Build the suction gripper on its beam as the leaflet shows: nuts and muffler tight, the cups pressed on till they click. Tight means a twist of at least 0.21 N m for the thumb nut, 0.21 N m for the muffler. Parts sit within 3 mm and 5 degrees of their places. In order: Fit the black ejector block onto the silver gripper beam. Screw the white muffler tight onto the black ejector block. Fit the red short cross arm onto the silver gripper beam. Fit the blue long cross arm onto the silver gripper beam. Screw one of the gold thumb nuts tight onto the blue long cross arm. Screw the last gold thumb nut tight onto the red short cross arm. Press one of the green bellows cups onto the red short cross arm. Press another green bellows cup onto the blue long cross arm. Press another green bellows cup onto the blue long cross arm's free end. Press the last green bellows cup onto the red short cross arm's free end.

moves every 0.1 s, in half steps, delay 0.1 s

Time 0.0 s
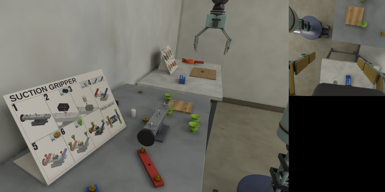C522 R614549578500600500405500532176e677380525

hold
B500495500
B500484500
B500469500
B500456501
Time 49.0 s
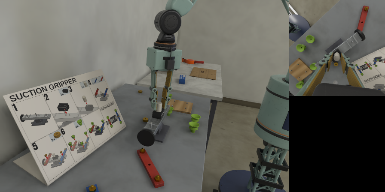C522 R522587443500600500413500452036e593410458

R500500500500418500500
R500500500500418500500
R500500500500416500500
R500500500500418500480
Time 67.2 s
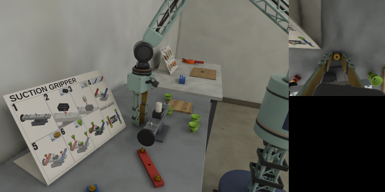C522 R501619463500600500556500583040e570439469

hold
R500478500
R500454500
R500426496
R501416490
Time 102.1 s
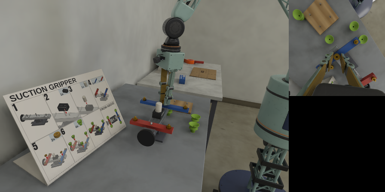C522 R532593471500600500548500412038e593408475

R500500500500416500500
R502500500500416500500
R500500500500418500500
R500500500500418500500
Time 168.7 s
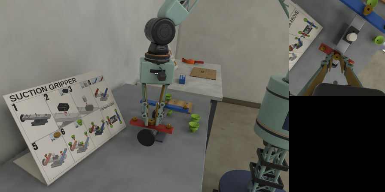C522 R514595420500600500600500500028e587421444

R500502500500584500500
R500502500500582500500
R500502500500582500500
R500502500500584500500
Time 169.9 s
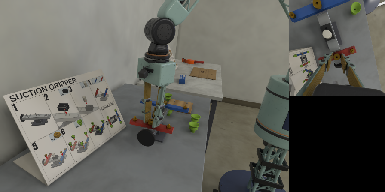C522 R514595420500600500574500432038e587421444

R500504500500418500500
R500504500500418500500
R500504500500420500500
R500504500500420500500
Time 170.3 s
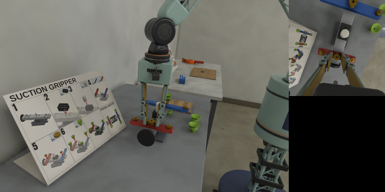C522 R514595420500600500599500487038e587421444

R498504500500420500500
R498504502500420500500
R500504500500420500500
R502504498500420500500
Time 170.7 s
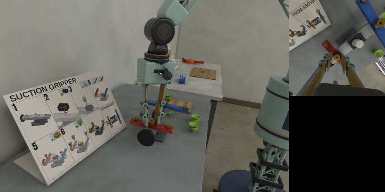C522 R513595420500600500589500545038e587421444

R502504500500420500500
R500504502500420500500
R500504500500420500500
R500502498500420500500
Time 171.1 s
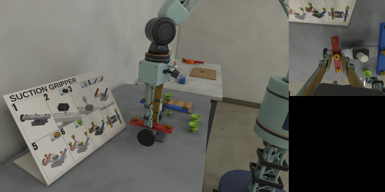C522 R514595420500600500548500588038e587421444

R498500500500420500500
R500498500500420500500
R500500500500420500500
R500504500500420500500
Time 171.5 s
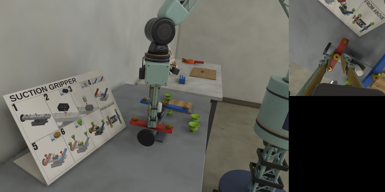C522 R514595420500600500490500599038e587421444

R500504500500420500500
R498504500500420500500
R500504500500420500500
R500504500500420500500
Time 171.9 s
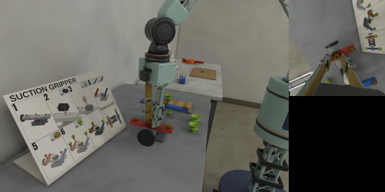C522 R514595420500600500435500576038e587421444

R500504500500420500500
R500504500500420500500
R500504500500420500500
R500504500500420500500
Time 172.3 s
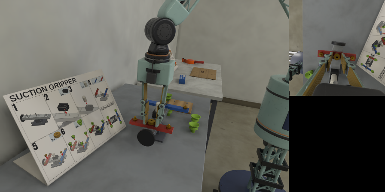C522 R514595420500600500403500526038e587421444

R500504500500420500500
R500504500500420500500
R500504500500420500500
R500504500500424500480
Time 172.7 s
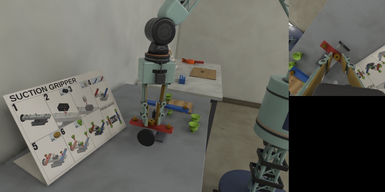C522 R514595420500600500406500467038e587421444

R500504500500474500500
R500504500500538500500
R500504500500574500500
R500502500500582500500
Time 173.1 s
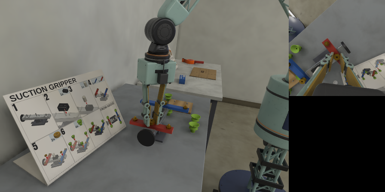C522 R514595420500600500407500463028e587421444

R500502500500582500500
R500502500500584500500
R500502500500584500500
R500502500500582500500
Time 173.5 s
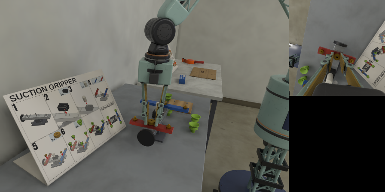C522 R514595420500600500403500523028e587421444

R500502500500582500500
R500502500500582500500
R500502500500582500500
R500502500500582500500
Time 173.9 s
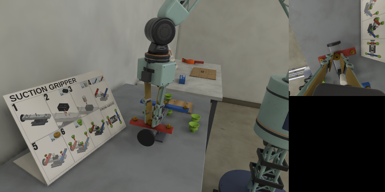C522 R514595420500600500433500574028e587421444

R500502500500582500500
R500502500500582500500
R500502500500582500500
R500502500500582500500
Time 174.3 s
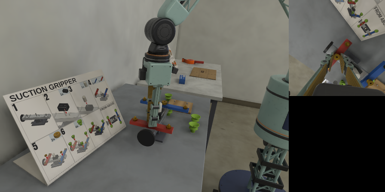C522 R514595420500600500487500599028e587421444

R500502500500582500500
R500502500500582500500
R500502500500580500500
R500502500500580500500
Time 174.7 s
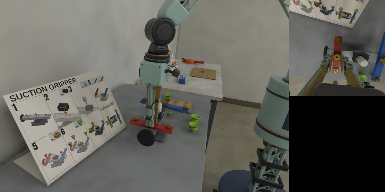C522 R514595420500600500545500589028e587421444

R500502500500582500500
R500502500500582500500
R500502500500582500500
R500502500500582500500
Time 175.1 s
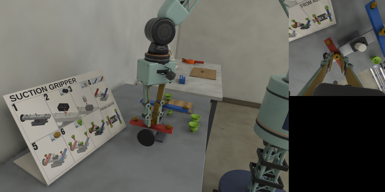C522 R514595420500600500587500548028e587421444

R500502502500562500500
R500502500500530500500
hold
hold
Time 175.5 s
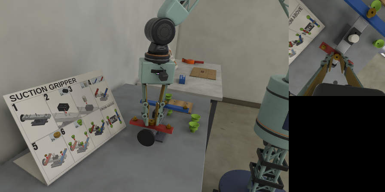C522 R514595420500600500599500516028e587421444

R500502500500530500500
R500502500500554500500
R500502500500542500500
R500502500500516500500
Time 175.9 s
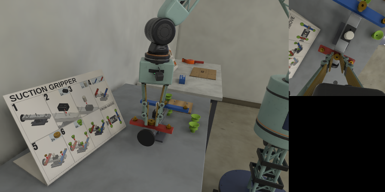C522 R514595420500600500600500492028e587421444

hold
hold
R500502500500500500510
hold
hold
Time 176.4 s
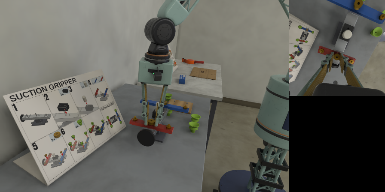C522 R514595420500600500599500489027e587421444

hold
hold
hold
R502482500
R504458502
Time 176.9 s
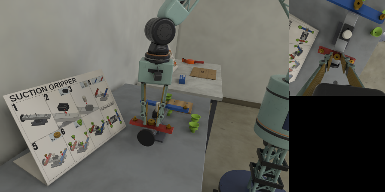C522 R514594420500600500599500489037e587421444

R515440508
R526442515500498500524
R547462526500494498500
R564484536500490498500
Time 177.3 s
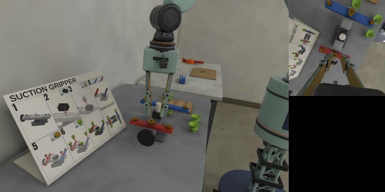C522 R518583422499600500599501490040e594413446

R579508546500488498500
R589520549500486498500
R595524552500484498500
R596524552502484496500
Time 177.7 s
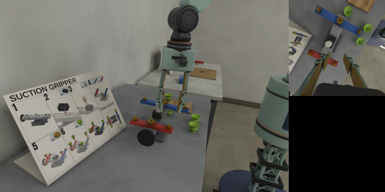C522 R535585432499600499600501499061e601404451

R594524554502486496500
R593526551502486496500
R589530549502486496500
R583534544502486496500
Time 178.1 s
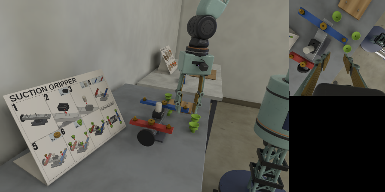C522 R556591443498600499599502510061e605399456

R562546534500488496500
R542556523500490496500
R521552511
R510538503
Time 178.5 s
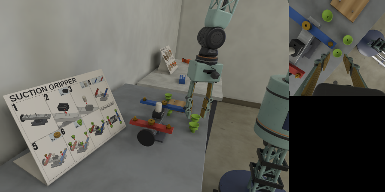C522 R568601450499600499598501519061e602402458

R502520500
R500510500
R500504500
hold
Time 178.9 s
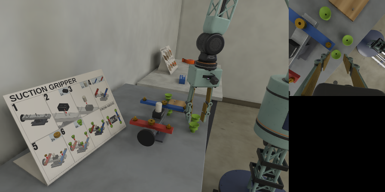C522 R568605450500600500598500519061e597406457

hold
hold
R496514500
R494530499
R494540497
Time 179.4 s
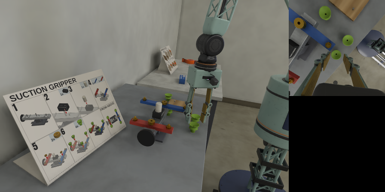C522 R568607450500600500598500519061e596407457

R498540498
R498530500
R500522500
hold
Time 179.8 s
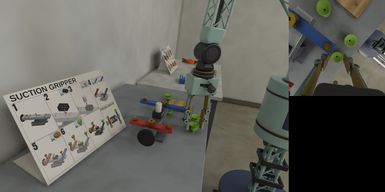C522 R567615449501600500598499519061e590414455

R500504500
hold
R500500500500500500481
R500500500
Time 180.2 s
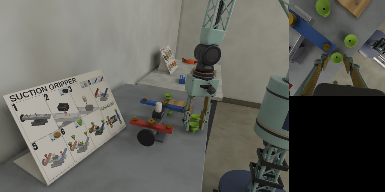C522 R567615449500600500598500519061e589415455

hold
R500502500
hold
hold
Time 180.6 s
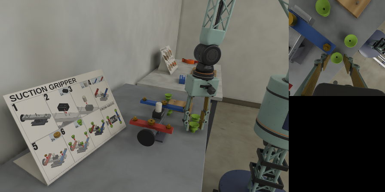C522 R567616449500600500598500519061e589415455

hold
hold
hold
hold
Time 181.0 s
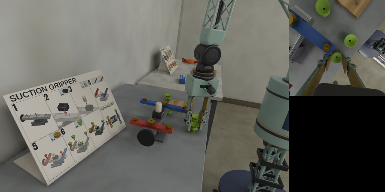C522 R567616449500600500598500519044e589415455

hold
R498480500
R495458495500502500500
R480446481500510500500
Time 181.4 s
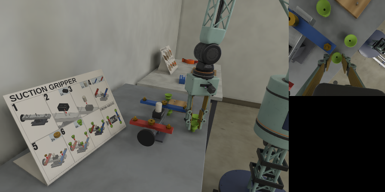C522 R567613449500600500598500518043e590414455

R462448463500518500500
R444450449500526498500
R436448442500534498500
R429448437500536500500
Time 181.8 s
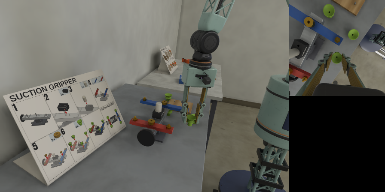C522 R558601441500600500600500503043e597407453

R431448435500536502500
R431448437500536502500
R431452437498536502500
R438456442498532502500
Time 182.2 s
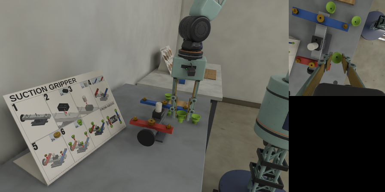C522 R543590428501600501597500476043e601405447

R447462451498526502500
R462478465498514502500
R476494481498506502500
R491504491
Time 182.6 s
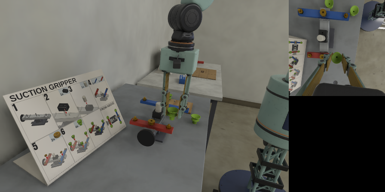C522 R533583419501600501592499461043e602406443

R498506496
hold
hold
hold
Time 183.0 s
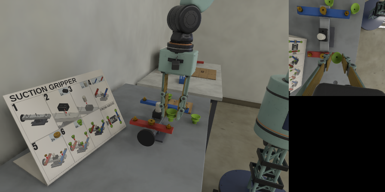C522 R533584418500600500592500460043e601407443

R500500500
R498502496
R497502494
R495502491
